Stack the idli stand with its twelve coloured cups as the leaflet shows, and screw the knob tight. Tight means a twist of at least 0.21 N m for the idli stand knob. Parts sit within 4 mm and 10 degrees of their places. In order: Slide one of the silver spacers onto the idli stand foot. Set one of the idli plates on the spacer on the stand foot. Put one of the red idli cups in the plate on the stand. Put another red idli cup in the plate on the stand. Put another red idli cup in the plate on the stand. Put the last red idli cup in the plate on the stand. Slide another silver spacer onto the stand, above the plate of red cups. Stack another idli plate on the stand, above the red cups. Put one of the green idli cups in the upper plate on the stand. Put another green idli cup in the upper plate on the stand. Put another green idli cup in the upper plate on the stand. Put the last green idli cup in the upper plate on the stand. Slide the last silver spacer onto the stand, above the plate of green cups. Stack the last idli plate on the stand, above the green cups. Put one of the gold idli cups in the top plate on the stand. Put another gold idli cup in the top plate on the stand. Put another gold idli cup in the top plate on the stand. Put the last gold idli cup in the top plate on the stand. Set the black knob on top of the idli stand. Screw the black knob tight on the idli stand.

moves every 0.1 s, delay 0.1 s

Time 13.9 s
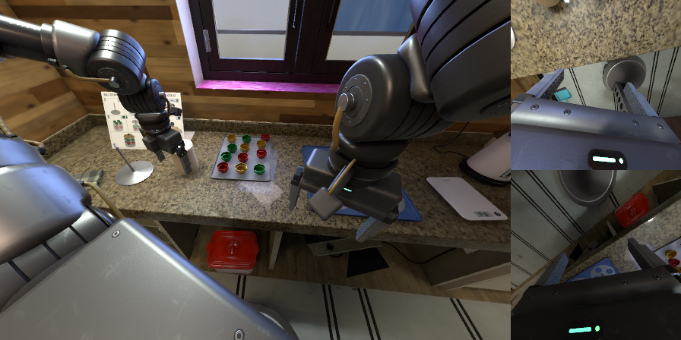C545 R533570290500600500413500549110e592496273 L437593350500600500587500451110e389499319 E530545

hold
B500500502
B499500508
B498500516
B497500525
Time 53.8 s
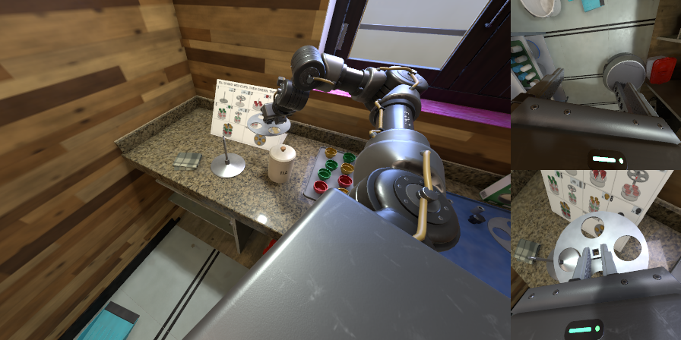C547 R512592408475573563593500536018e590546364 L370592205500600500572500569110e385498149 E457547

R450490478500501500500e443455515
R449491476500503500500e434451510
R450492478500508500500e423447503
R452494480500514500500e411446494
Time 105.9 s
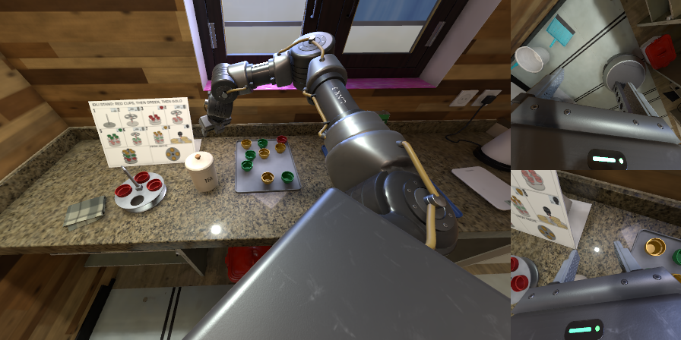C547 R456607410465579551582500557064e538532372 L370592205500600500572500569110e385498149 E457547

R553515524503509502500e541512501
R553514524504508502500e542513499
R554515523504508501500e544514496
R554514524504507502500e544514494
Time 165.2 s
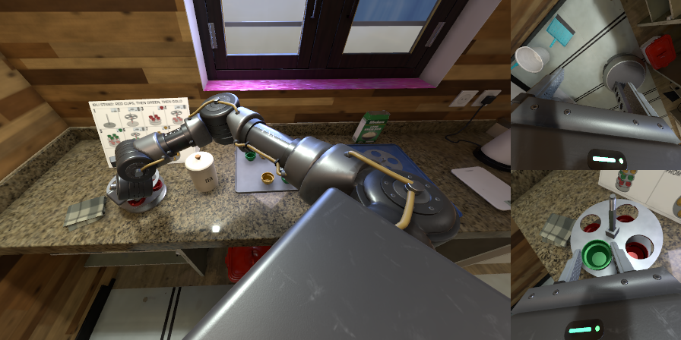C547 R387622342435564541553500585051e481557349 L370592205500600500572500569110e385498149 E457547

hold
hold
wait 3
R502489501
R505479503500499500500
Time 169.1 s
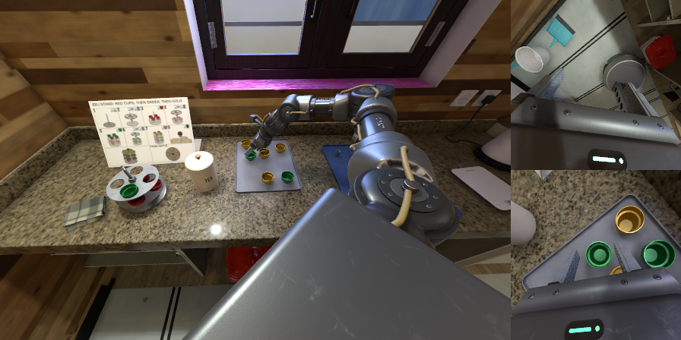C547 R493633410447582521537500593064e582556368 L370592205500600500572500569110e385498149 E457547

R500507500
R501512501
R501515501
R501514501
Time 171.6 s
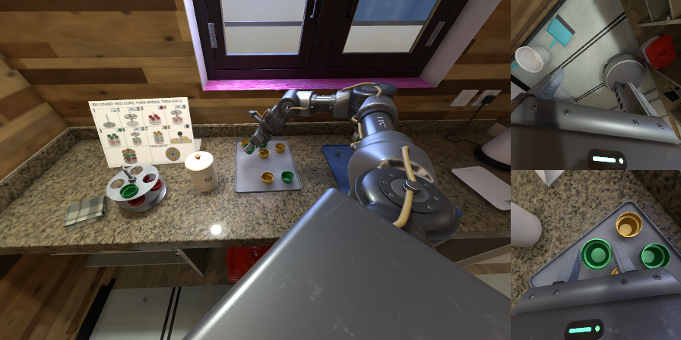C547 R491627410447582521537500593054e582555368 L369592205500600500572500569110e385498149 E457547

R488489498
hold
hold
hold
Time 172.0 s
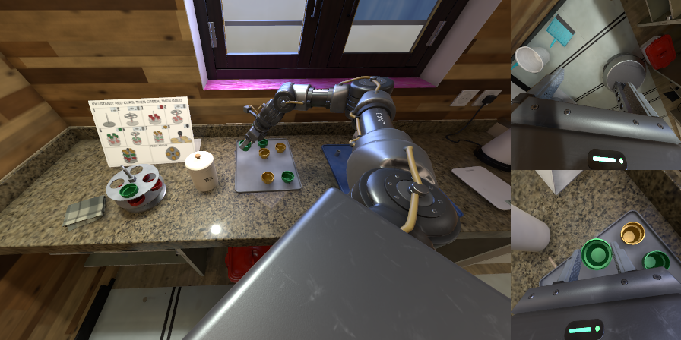C547 R487623409447582521537500593054e579552369 L370592205500600500572500569110e386498149 E457547

hold
R489491498
R477480495
R466468492
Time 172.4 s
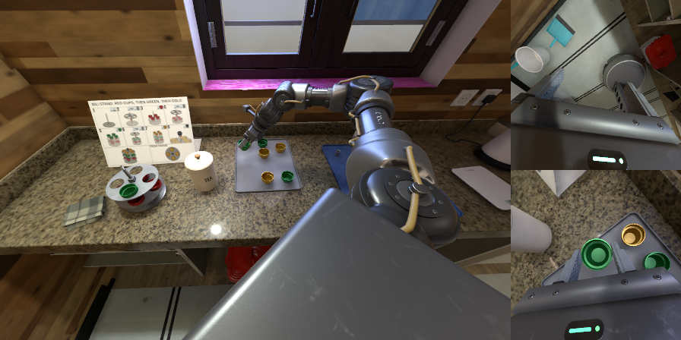C547 R484621409446582521537500593054e578552369 L369591205500600500572500569110e385498149 E457547

R460462489500500501500
R457459488
R456459488
R456462487
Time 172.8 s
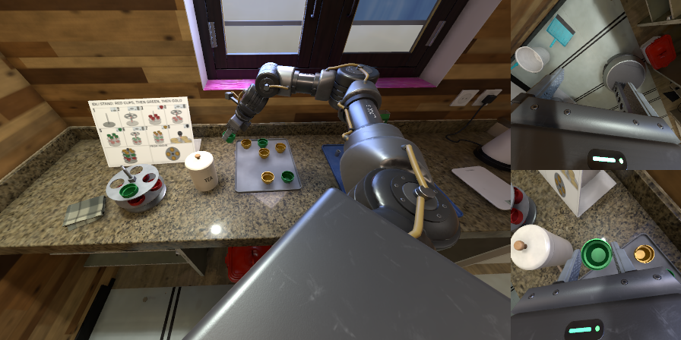C547 R468606404446581521537501593054e567546372 L370592205500600500572500569110e385498149 E457547

R454464485501500500500
R452469480501500501500e458478501
R451475477
R448483473
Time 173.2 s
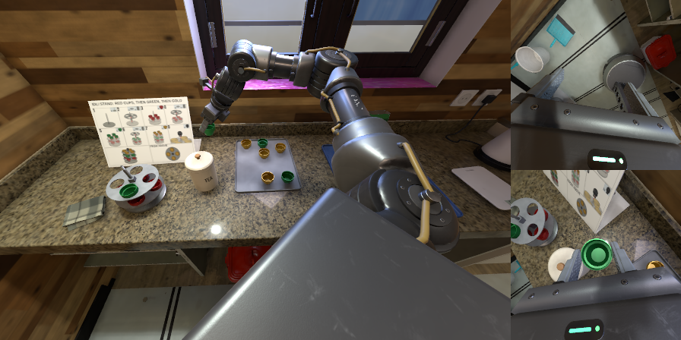C547 R449592397445581522537500593054e550538374 L370592205500600500572500569110e385498149 E457547

R448492472501500501500
R448498471
R449503469
R452508467
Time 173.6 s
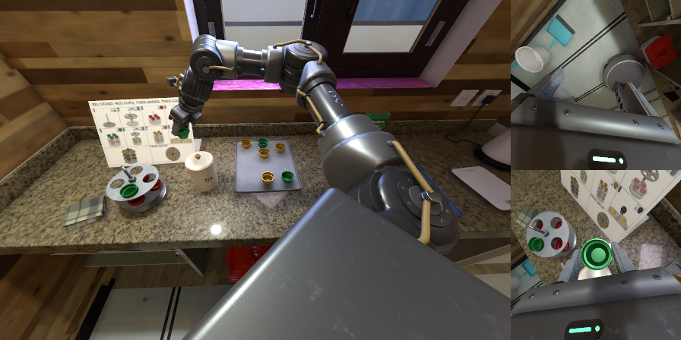C547 R428589385445580522537500593054e530534372 L370592205500600500572500569110e385498149 E457547

R455513466500500500500
R458520465499500499500
R460526466
R464533468500500499500e459515483
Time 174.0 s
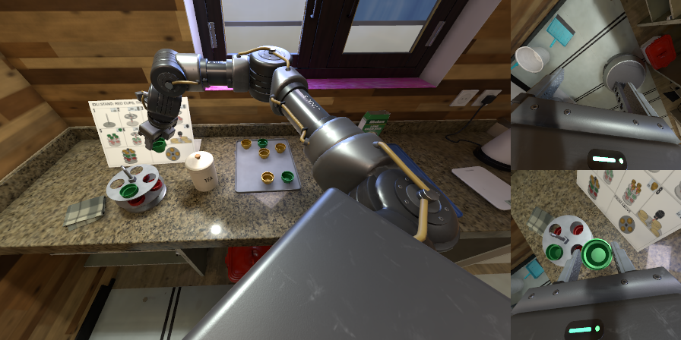C547 R409596371446581521537500593054e509536366 L370592205500600500572500569110e385498149 E457547

R468536471500500499500e465517483
R477532477
R485524483
R493512492
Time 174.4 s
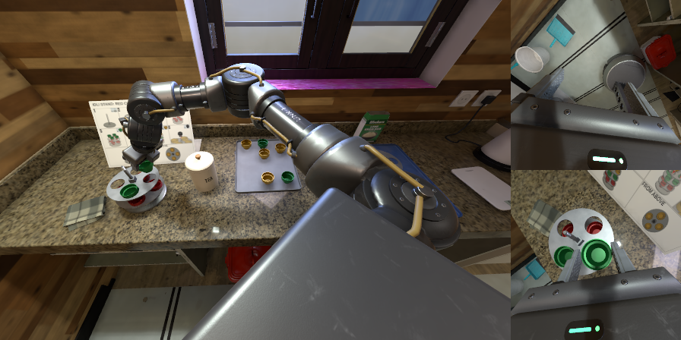C547 R398609360447582521537500593054e495543359 L370592205500600500572500569110e385498149 E457547

R498505497
hold
hold
R500499500
R500503500
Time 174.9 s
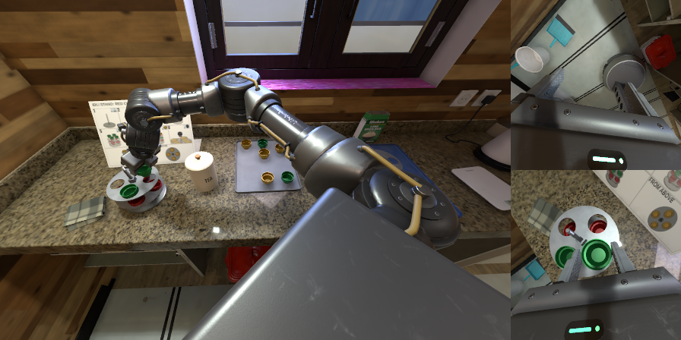C547 R396612358446582521537500593054e492545358 L370592205500600500572500569110e385498149 E457547

R500509500
R501517501
R501523501
R500522501
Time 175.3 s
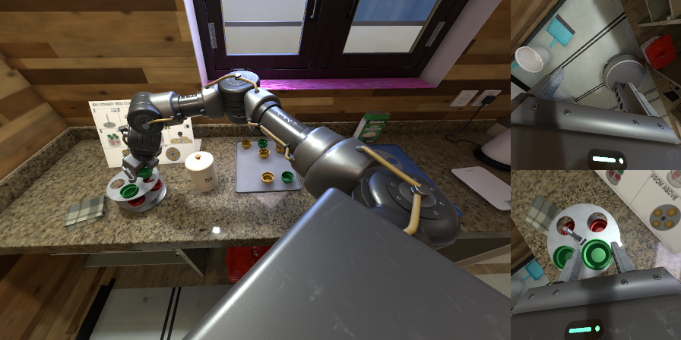C547 R396615359447582521537500593054e492547358 L370592205500600500572500569110e385498149 E457547

R500516500
R501509500
hold
R501501500499500500500
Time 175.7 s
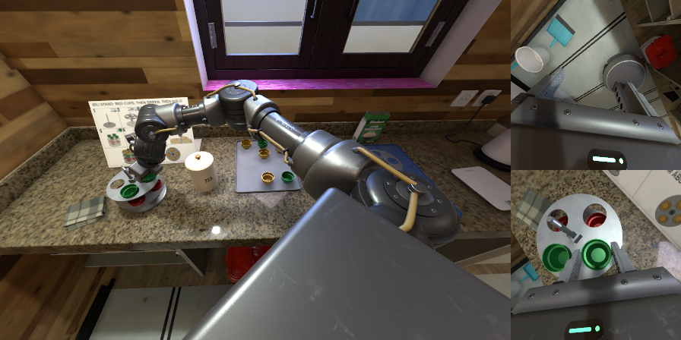C547 R396622359446582521537500593054e492552358 L370592205500600500572500569110e385498149 E457547

hold
hold
R500500500500500500515
R500499500500500500510
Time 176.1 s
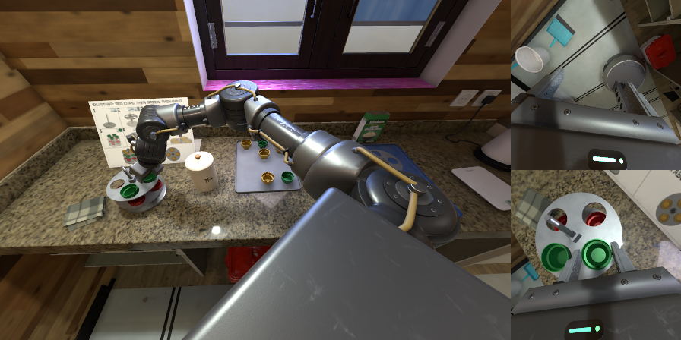C547 R396623359446582521537501593054e492552358 L370592205500600500572500569110e385498149 E457547

hold
hold
hold
hold
R503487500
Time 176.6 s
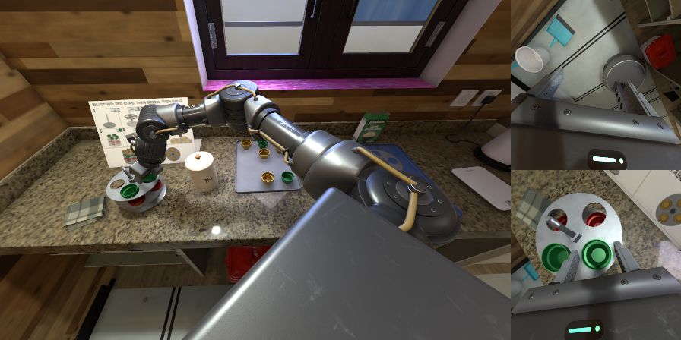C547 R396622359446582521537501593064e492552358 L370592205500600500572500569110e385498149 E457547

R507473501
R519462504501499501500
R532461507
R542460511500499500500
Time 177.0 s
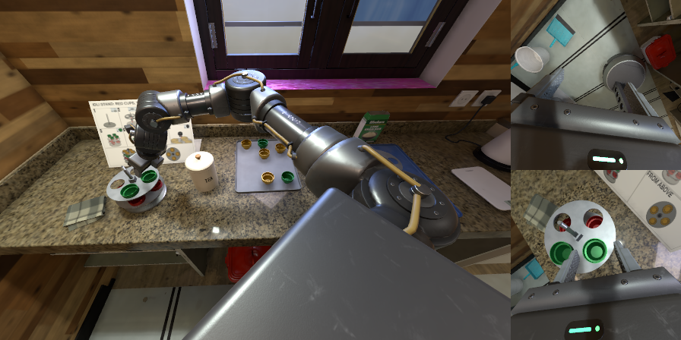C547 R402612360446581521536500593064e496547361 L370592205500600500572500569110e385498149 E457547

R546463511500498500500
R550471510500498501500e549480517
R553478508
R557486508500498500500
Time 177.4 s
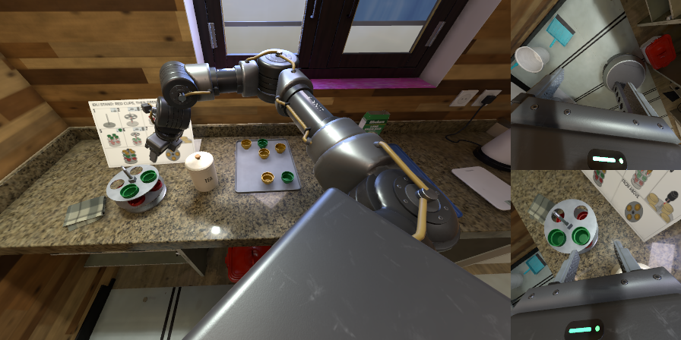C547 R420598364444581520535500594064e514538368 L370592205500600500572500569110e385498149 E457547

R559493508
R562502507500498500500
R563508506499498499500
R562511505499497498500
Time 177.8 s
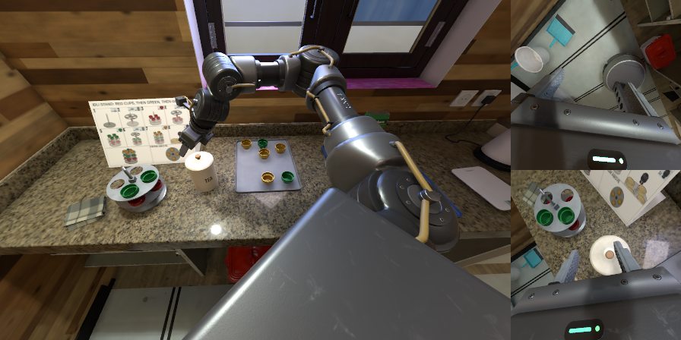C547 R445596367443580519532500595064e538537373 L370592205500600500572500569110e385498149 E457547

R561512506499497498500
R560515507499497498500
R558517508499497498500e560513488
R557520508499497498500e558513484
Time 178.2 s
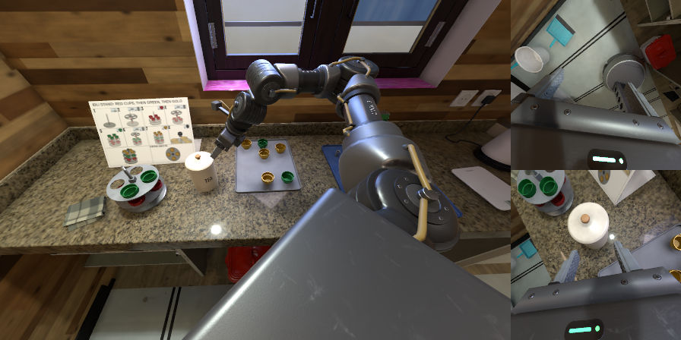C547 R469601370445582516528500596064e564542373 L370592205500600500572500569110e385498149 E457547

R556522507499498498500e559513480
R555526505499498499500
R553527505500498500500
R552528504500498500500
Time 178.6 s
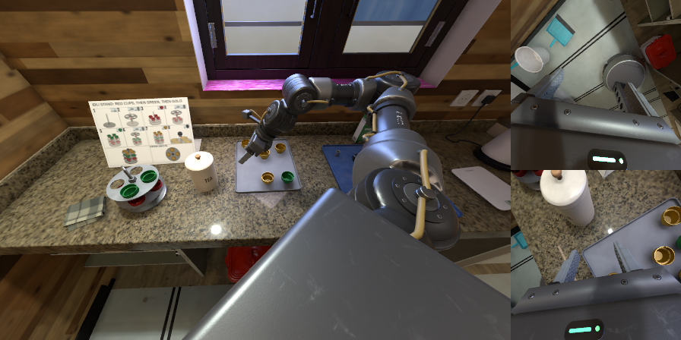C547 R492610373446583514525500597064e588548365 L370592205500600500572500569110e385498149 E457547

R552528504500498500500
R553529503500498500500
R552527502500498501500
R553527502
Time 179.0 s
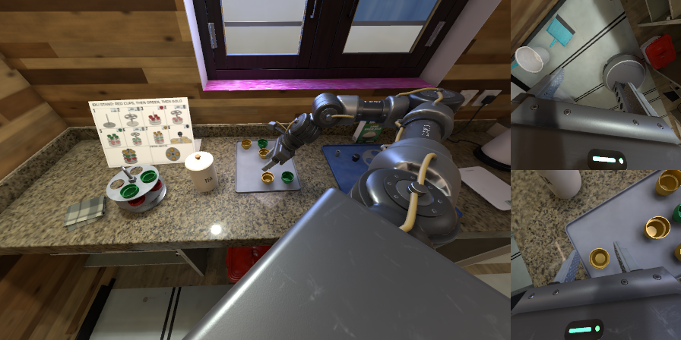C547 R514622374445583512522500598064e608553352 L370592205500600500572500569110e385498149 E457547

R551525501500499501500
R542521500
R530516499500499500500e514501481
R516509499e507503491
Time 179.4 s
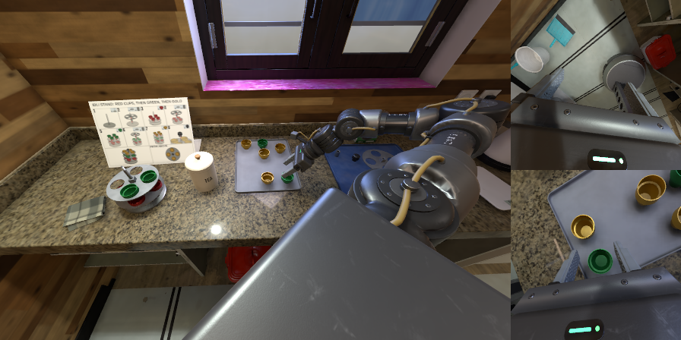C547 R532632375444582512521501598064e621553338 L369592205500600500572500569110e385498149 E457547

hold
hold
hold
hold
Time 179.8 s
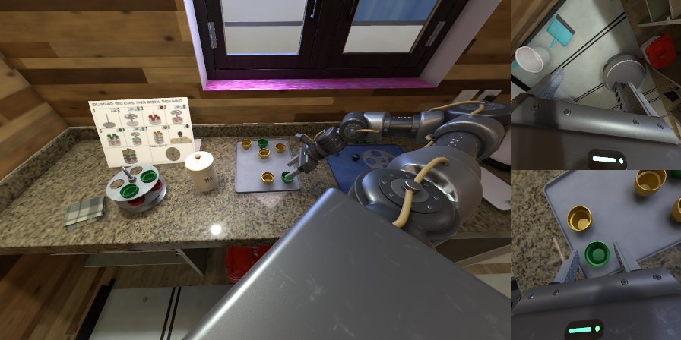C547 R535633375444582511520501598064e623553335 L370592205500600500572500569110e385498149 E457547

R500503499
R500507499
R500512499
R499515499
R500514499
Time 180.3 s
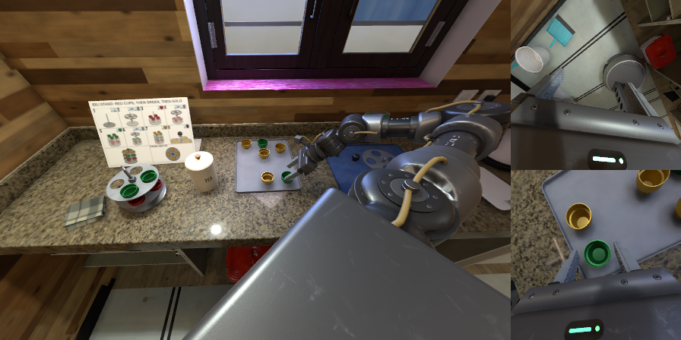C547 R535636375444582511520501598064e622553336 L370592205500600500572500569110e385498149 E457547

R500511499
R500506499
hold
hold
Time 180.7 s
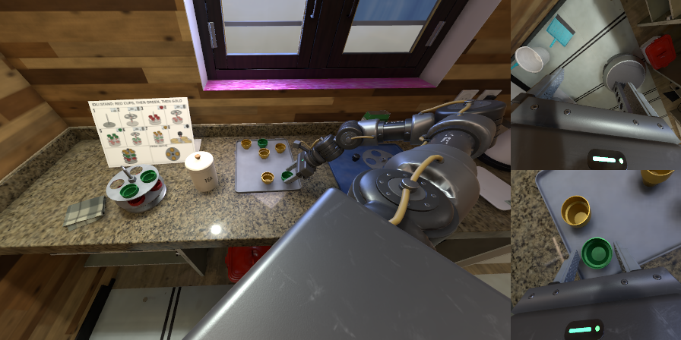C547 R535640374444582511520501598064e621553338 L370592205500600500572500569110e385498149 E457547

R500500500500500500460
R500500500500500500460
R500500500500500500460
R500500500500500500460
R500500500500500500490
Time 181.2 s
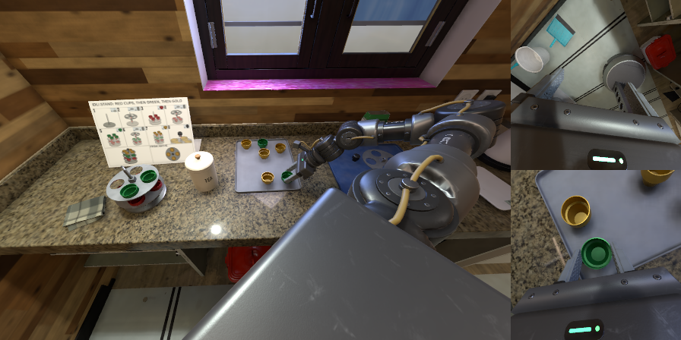C547 R535640374444582511520501598052e621553338 L370592205500600500572500569110e385498149 E457547

R500500500500500500490
R500500500500500500490
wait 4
R500487499
R499473499
R496463500501502502500
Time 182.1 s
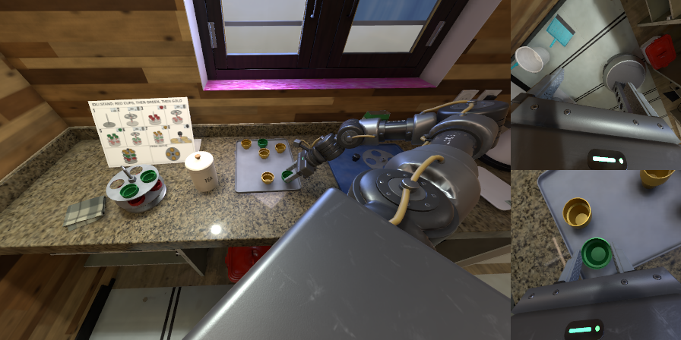C547 R535637374444582511521501598051e622553337 L370592205500600500572500569110e385498149 E457547

R490461503501505503500
R479458511502509506500
R469457518503512509500
R460458522504514511500
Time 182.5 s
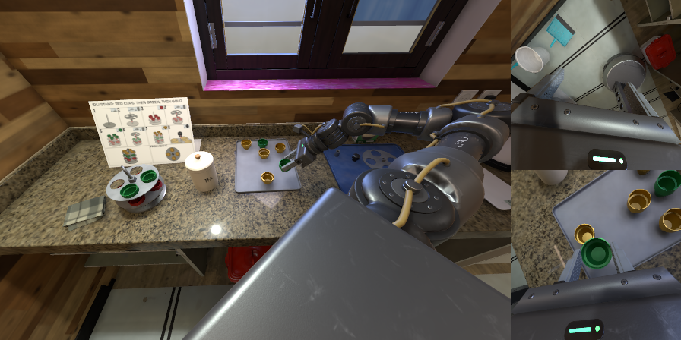C547 R529621377440578519530500596051e624552334 L369592205500600500572500569110e385498149 E457547

R456462523504515511500
R453465524505516511500
R453469525506516511500
R451471526508516511500
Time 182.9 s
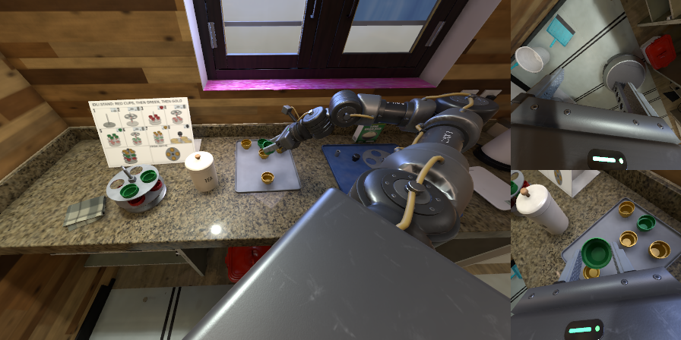C547 R511605386435567536549500587051e617552343 L370592205500600500572500569110e385498149 E457547

R451472526508516511500
R452474525508516510500e455495538
R455475523508515508500
R463478519507513506500
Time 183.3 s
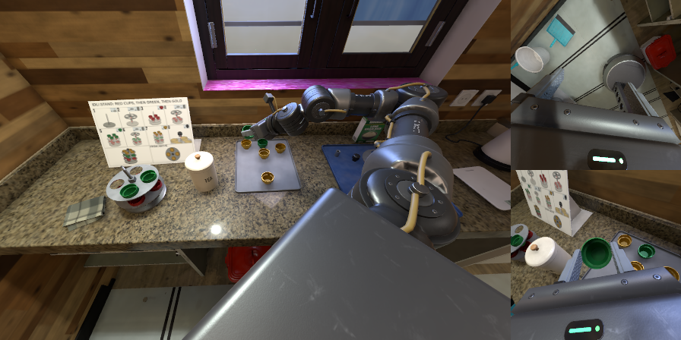C547 R491594397437552557567501574051e601552357 L369592205500600500572500569110e385498149 E457547

R473485513505509504500
R486492507503505502500
hold
hold
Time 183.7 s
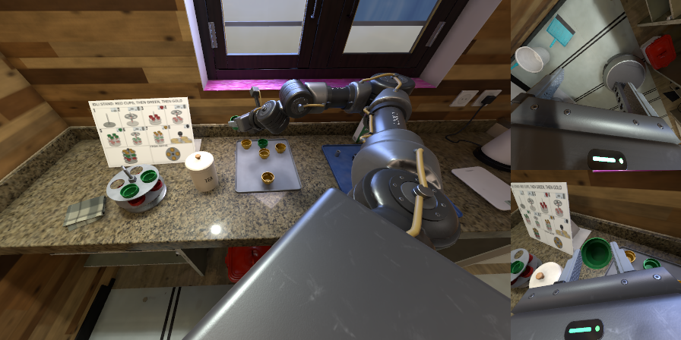C547 R482589401441546567575500566051e587549366 L370592205500600500572500569110e385498149 E457547

R501500500
hold
hold
B500500501
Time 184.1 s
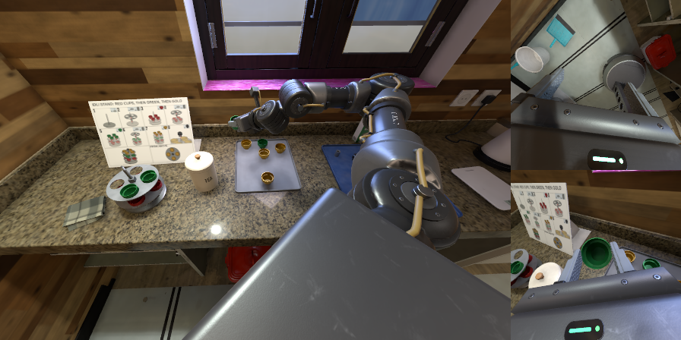C547 R482589401441546567575500566051e586549366 L370592205500600500572500569110e385498149 E457547

B500500510
B500500525
R499500499 L500500499 B500500543
R497499499 L499501498 B500500557
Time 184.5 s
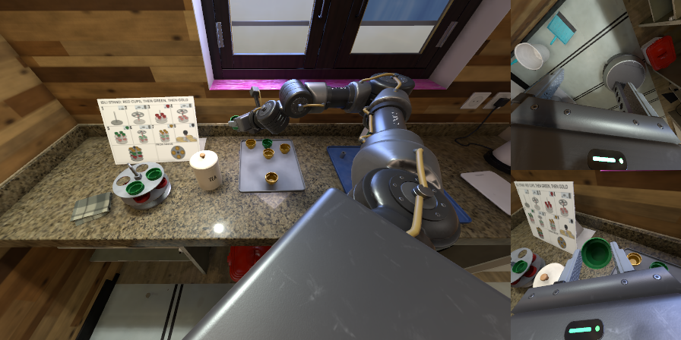C547 R481589401441546567575500566051e588549364 L369592204500600500572500569110e384498151 E457547

L499501497 B500500566
R498499499 B500500569
B500500566
B500500554
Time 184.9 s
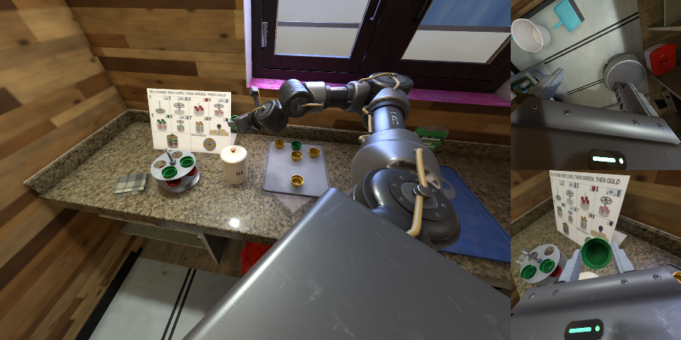C547 R481589401441546567575500566051e590549364 L370592204500600500572500569110e384498152 E457547

B500500540
R502501501 B500500523
R503500501 L500499502
R503500501
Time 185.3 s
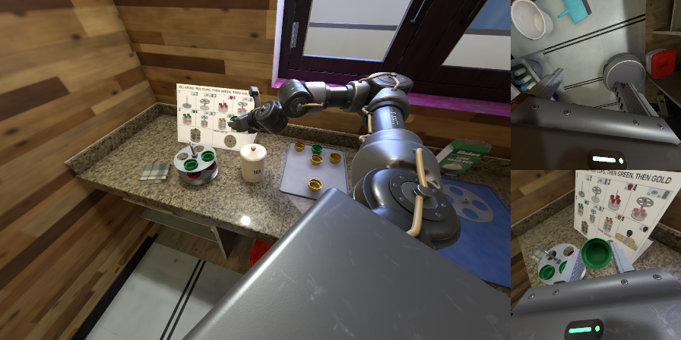C547 R481589401441546567575500566051e586549366 L370592204500600500572500569110e385498149 E457547

L501499502
hold
hold
hold
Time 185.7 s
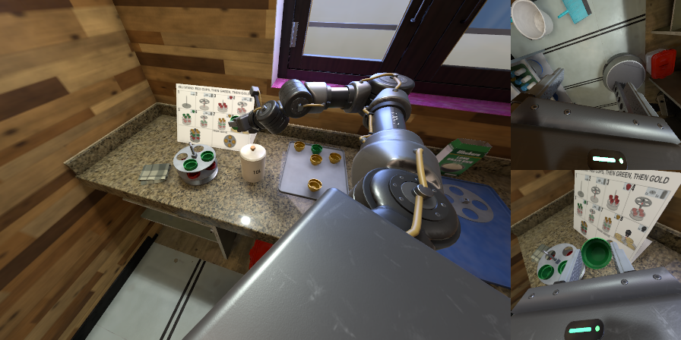C547 R481589401441546567575500566051e586549366 L370592205500600500572500569110e385498149 E457547

R487500503499502499500
R472501506498504498500
R456501507496506497500
R447500507495509496500
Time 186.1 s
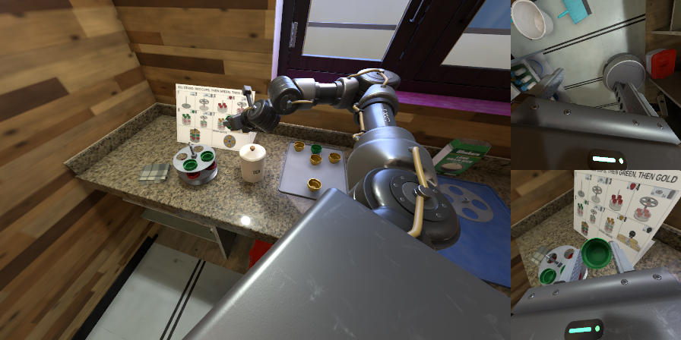C547 R474589403444548568577500564051e578548369 L369592205500600500572500569110e385498149 E457547

R444498506493511494500
R446498504492513494500e404472503
R447499501490514494500e405464491
R447500498490514494500e408461480
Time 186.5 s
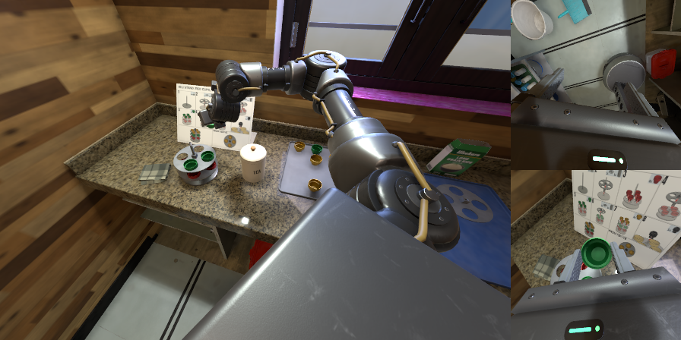C547 R452590405458559569586501551051e544539374 L370592205500600500572500569110e385498149 E457547

R448503495490515494500e412464470
R449507492490516495500e415475463
R450514487489516496500e417489458
R456521483490516497500e426506457
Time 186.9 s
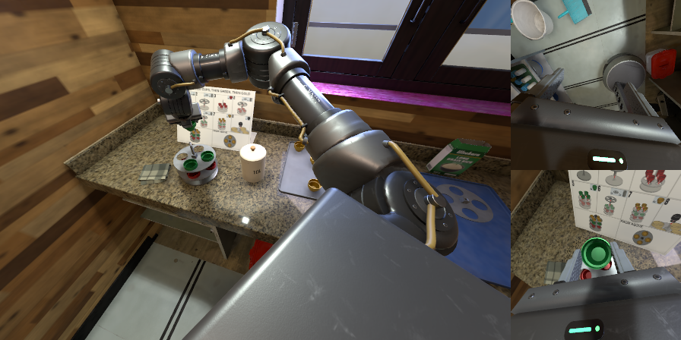C547 R431592403478571567595500532051e508526363 L370592205500600500572500569110e385498149 E457547

R464531479491516499500e436520460
R476537477492514499500
R489536480493510499500
R500529487495507500500
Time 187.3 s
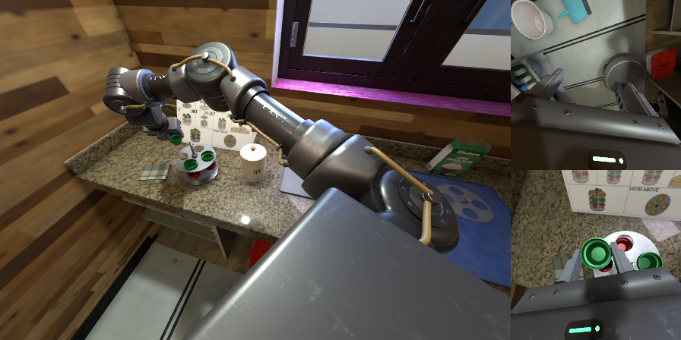C547 R418605394493580560599500511051e482532347 L370592205500600500572500569110e386498149 E457547

R504517494
hold
hold
hold
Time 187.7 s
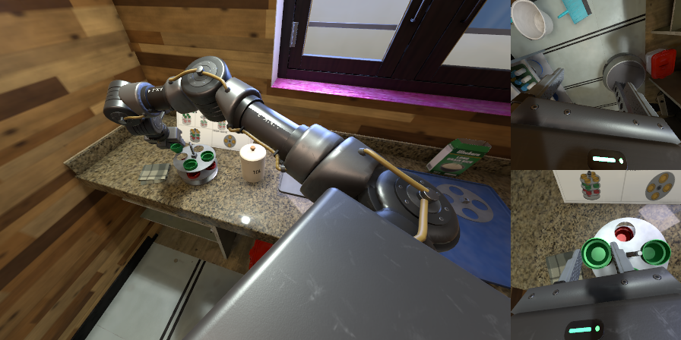C547 R418611392496582557600500507051e478537345 L370592205500600500572500569110e385498149 E457547

hold
hold
R504508497
R507516495
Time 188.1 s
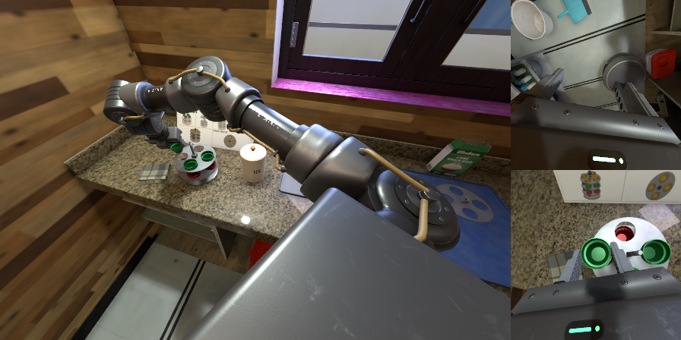C547 R419611392496582557600500507051e478537345 L370592205500600500572500569110e385498149 E457547

R507523495
R503524498
R501521500
R500514500500500501500
